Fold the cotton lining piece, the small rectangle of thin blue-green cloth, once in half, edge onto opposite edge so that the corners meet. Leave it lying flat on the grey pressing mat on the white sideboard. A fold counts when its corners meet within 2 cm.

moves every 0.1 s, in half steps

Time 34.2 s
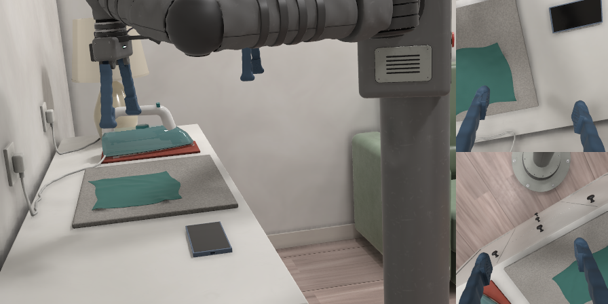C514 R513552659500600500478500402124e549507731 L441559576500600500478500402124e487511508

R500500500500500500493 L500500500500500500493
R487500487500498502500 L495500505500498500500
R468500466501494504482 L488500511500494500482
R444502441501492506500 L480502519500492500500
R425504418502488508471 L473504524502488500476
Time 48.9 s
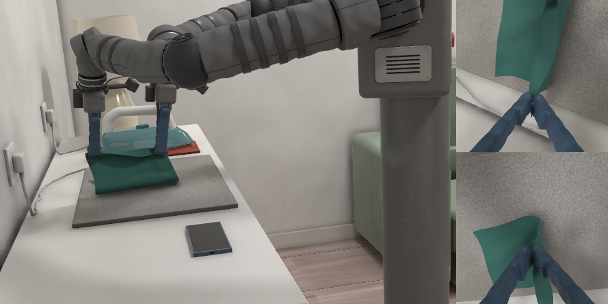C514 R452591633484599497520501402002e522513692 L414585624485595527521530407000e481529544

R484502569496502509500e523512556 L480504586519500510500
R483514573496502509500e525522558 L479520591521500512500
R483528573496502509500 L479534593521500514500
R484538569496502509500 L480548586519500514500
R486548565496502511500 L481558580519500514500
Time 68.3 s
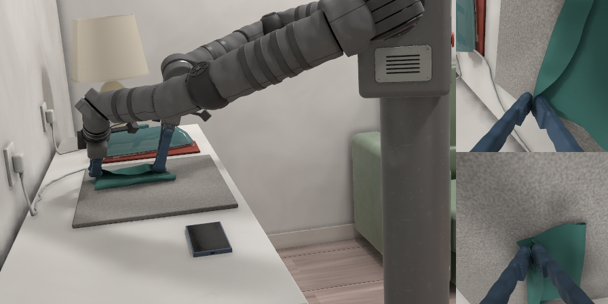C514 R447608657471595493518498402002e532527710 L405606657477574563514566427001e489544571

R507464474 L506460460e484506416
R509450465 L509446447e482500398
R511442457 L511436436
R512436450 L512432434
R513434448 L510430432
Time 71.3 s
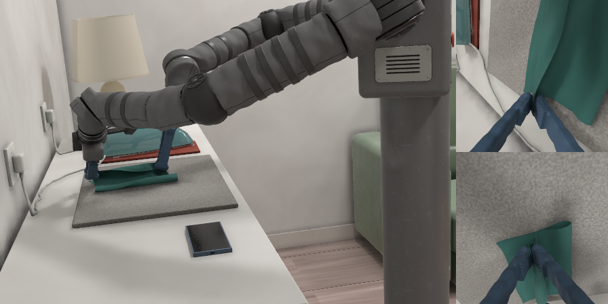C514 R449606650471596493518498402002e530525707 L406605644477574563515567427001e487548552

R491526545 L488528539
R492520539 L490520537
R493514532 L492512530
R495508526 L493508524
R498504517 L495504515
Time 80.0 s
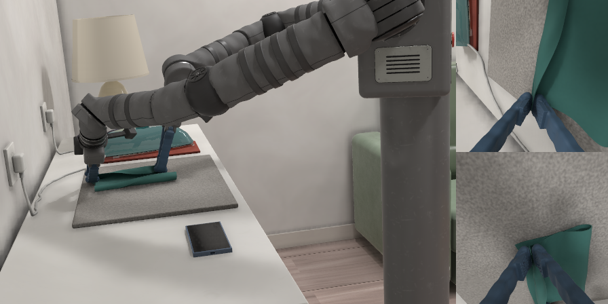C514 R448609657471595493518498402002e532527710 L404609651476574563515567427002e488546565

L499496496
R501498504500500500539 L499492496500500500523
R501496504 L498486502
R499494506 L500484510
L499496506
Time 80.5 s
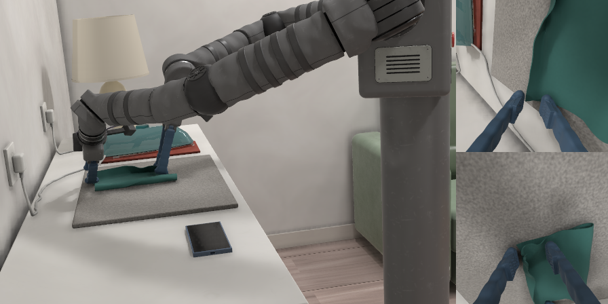C514 R448609658471596493518498402042e532526710 L403606652476574563515567427025e488545565

R498498502
hold
hold
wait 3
R498498509500500500504 L502494500
R496492517500500500508 L502486498500500500506
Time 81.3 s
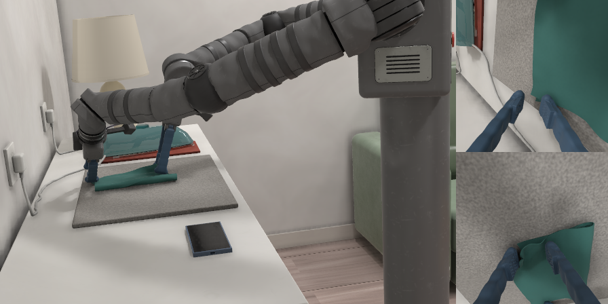C514 R448608658471596493518498402042e532526710 L403606652476574563515567427025e488545566

R495482524e506496509 L503474493
R495470522500500500512 L504462489500500500516
R496450517 L503446485
R497430513500500500513 L505432485500500500518e483478450
R498410509 L513416487
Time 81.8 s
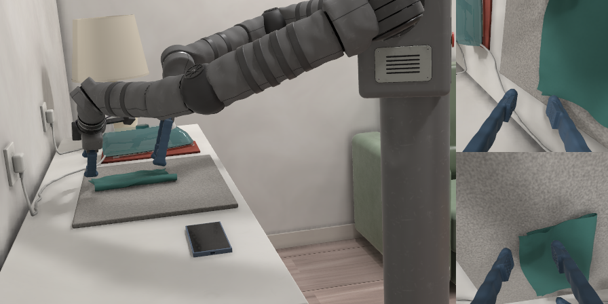C514 R447602662471595493518498402067e533523713 L404598650476574563515567427057e486543559

R499398504500500500514 L524402489500502500521
R500394500 L540398487
R500398500502500498510 L552400486500502498516
R500416500 L558416485
R500436500 L558436485
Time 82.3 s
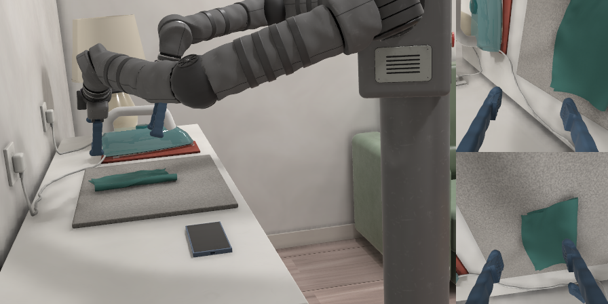C514 R446584662471595493518498402091e533511715 L410581648476574563514567427091e483538546

R500462500500500500500 L543462489
R500480500
hold
hold
hold
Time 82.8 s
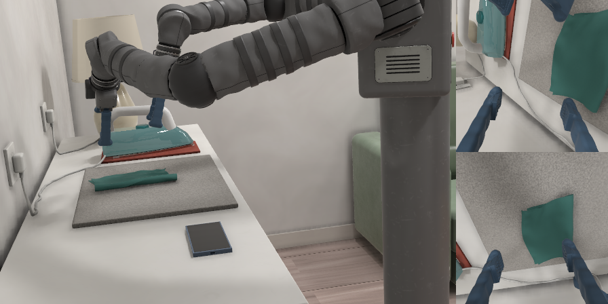C514 R446577662471595493518498402091e533508715 L416575646476574563514566427091e483537541

hold
hold
hold
hold
hold
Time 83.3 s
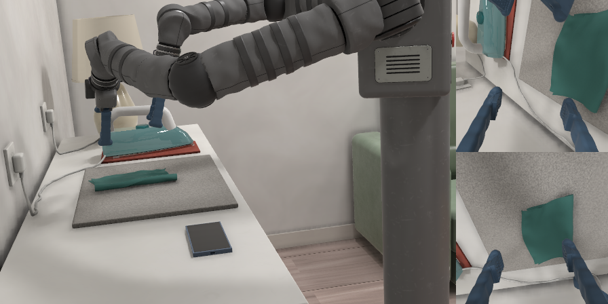C514 R446577662471595493518498402091e533508715 L416574646477574563514566427091e483537541

hold
hold
hold
hold
hold
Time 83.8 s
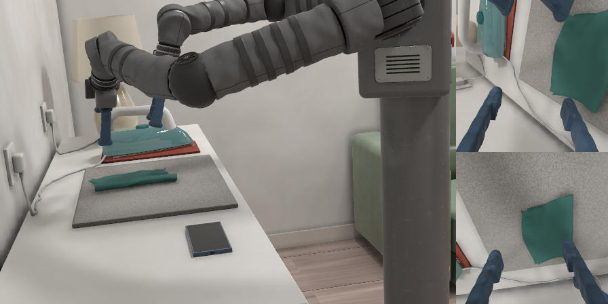C514 R446577662471595493518498402091e533508715 L416574646477574563514566427091e483537541

done
